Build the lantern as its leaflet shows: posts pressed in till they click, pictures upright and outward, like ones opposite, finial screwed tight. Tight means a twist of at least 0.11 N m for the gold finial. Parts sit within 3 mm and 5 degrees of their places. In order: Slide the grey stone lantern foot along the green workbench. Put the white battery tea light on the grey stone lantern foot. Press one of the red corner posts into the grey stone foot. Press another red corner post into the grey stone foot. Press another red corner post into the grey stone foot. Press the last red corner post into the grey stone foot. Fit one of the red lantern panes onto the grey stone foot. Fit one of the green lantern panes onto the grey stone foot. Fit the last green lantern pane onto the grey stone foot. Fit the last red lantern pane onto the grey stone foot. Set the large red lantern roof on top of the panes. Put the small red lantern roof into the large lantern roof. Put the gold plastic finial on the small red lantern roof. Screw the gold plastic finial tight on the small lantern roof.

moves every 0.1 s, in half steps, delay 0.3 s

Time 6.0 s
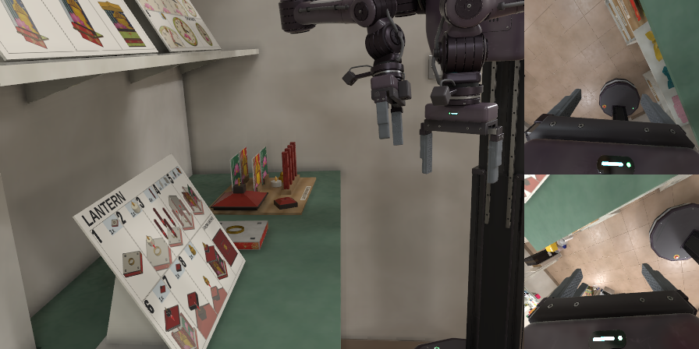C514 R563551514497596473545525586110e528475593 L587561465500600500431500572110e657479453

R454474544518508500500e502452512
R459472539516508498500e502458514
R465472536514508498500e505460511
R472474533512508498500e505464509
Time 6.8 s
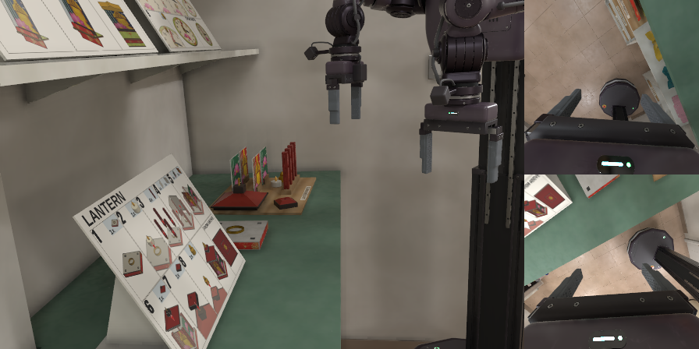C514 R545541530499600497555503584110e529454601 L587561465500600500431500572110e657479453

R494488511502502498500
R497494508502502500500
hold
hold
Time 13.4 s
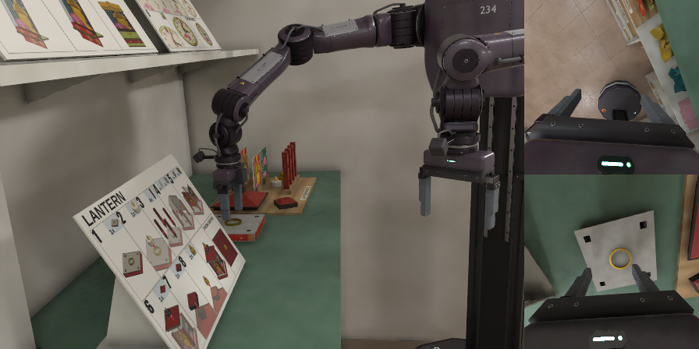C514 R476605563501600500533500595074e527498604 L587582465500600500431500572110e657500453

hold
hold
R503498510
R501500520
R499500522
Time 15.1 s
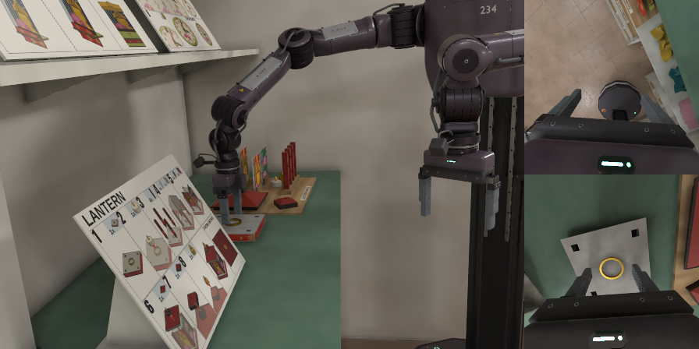C514 R475611568501600500533500595074e527501605 L586582465500600500431500572110e657500453

hold
R504498501500500500460
R504498501500500500460
R504498501500500502460
hold
R504498503500500500460
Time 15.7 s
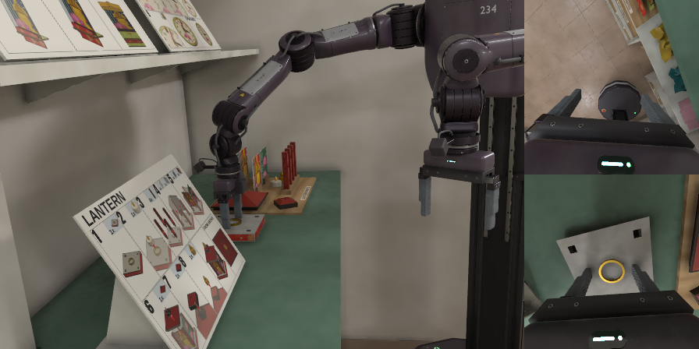C514 R475613568501600500533500595074e528503604 L587582465500600500431500572110e657500453

R504498501500498500460
R504498501500498500490
R504498501500498500490
R504498501500498500490
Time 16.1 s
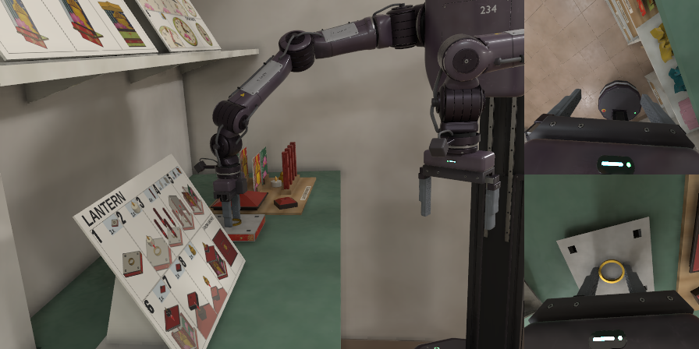C514 R475613568500600500533500595046e528503605 L587582465500600500431500572110e657500453

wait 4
R510494497
R519492494
R536492487
R551492478
R569492469
R575492465
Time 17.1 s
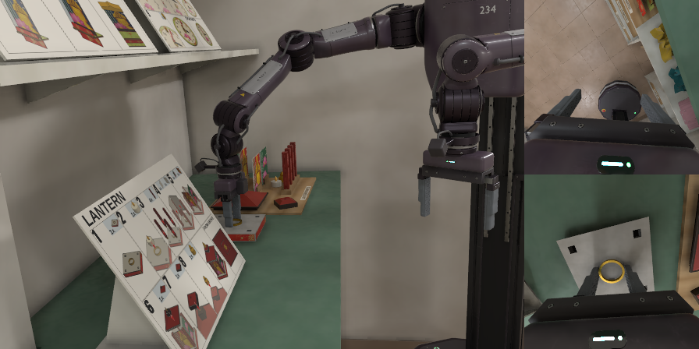C514 R477613567499600500532500595046e527501607 L586582465500600500431500573110e657500453

R571492467
R564492470
R553492477
R543490481
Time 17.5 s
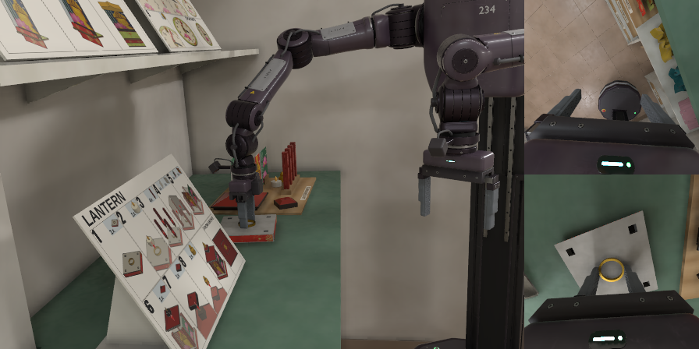C514 R489613562500600500532500595045e527500611 L587582465500600500431500572110e658500453

R532490486e498496488
R524492489e498494486
R519494490
R517496492
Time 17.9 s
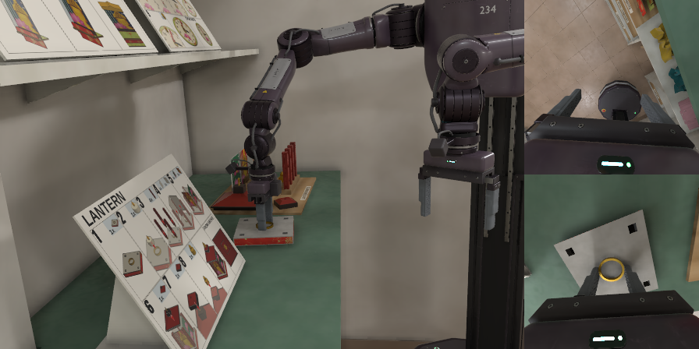C514 R500613557500600500532500595045e527500611 L586582465500600500431500572110e658500453

R515498494
R513500496
hold
hold
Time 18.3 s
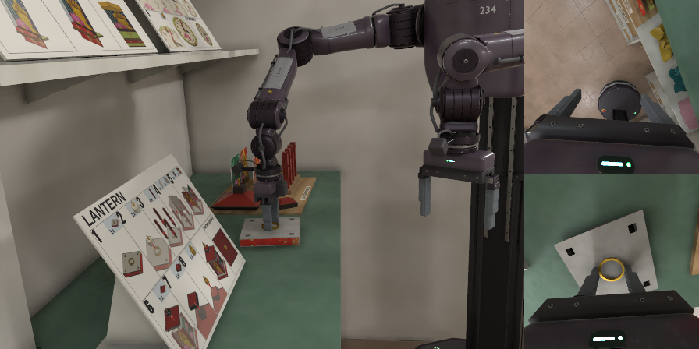C514 R502613556500600500532500595045e527499611 L586582465500600500431500572110e658500453

R504498501500500500500
hold
hold
hold
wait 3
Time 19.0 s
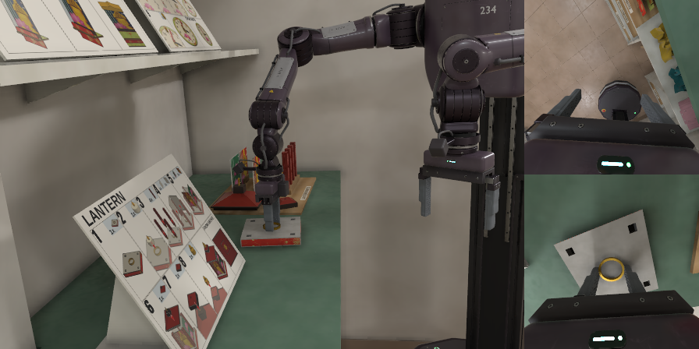C514 R502613555500600500532500595045e527500611 L586582465500600500431500572110e658500453

hold
R504498501500500500519
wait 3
R502498502
R504490503
R506476499500500498500
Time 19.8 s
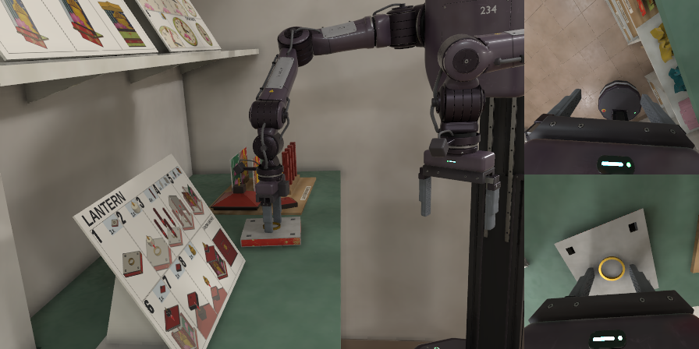C514 R502613555500600500532500595064e527500611 L587582465500600500431500572110e657500453

R507472507
R505478523
R502482545500498500500
R501484567
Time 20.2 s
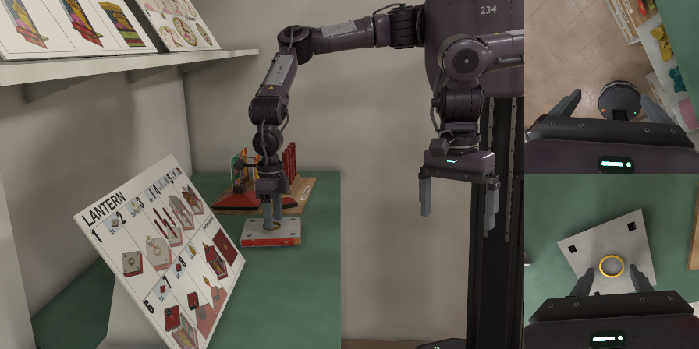C514 R503610555501600500532500595064e527498612 L587582465500600500431500572110e657500453

R502486589498496498500
R505484603499496496500
R504486609500496498500
R500488607500494498487
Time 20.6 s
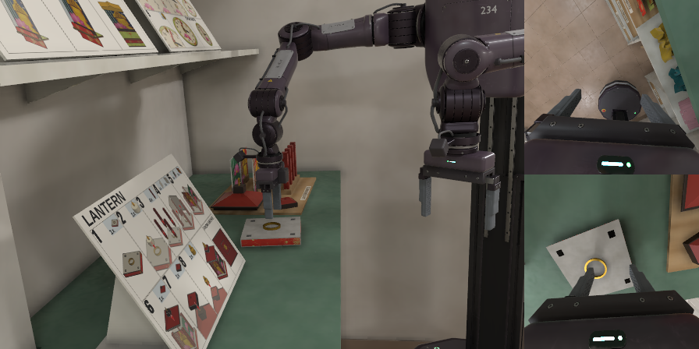C514 R503606569501600499530500595064e529495626 L587582465500600500431500572110e657500453

R500488605
R500486605500496498500
R498486607500496498500
R498486607501496496500
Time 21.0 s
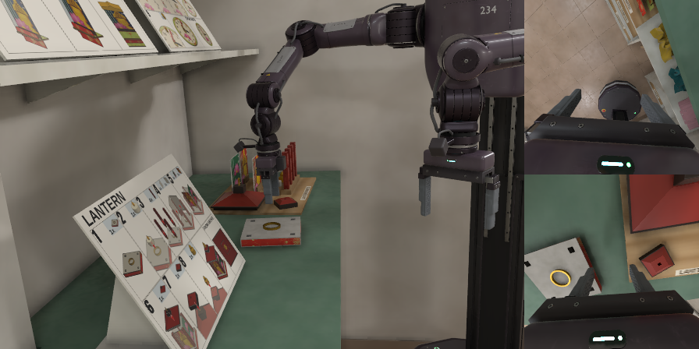C514 R503604593503600499527500596064e537494645 L587582465500600500431500572110e657500453

R500488607501494496500
R500490605498494498500
R504494605498494498500
R508498608500494498500e538508531
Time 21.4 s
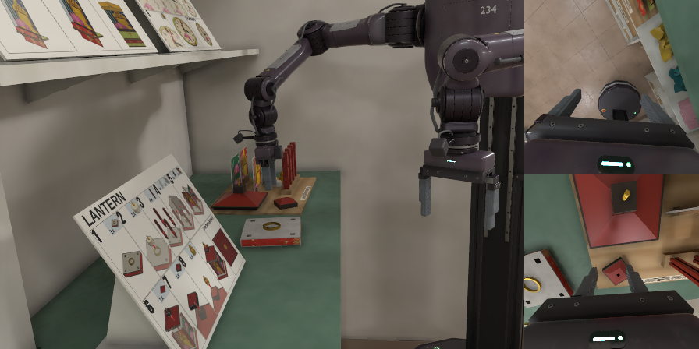C514 R502601617505600499523500597051e548494658 L587582465500600500431500572110e657500453

R508500608500496498500e535508529
R508500606500496498500e525504521
R509500604500496498500e520500515
R510500596500496498500e517498510
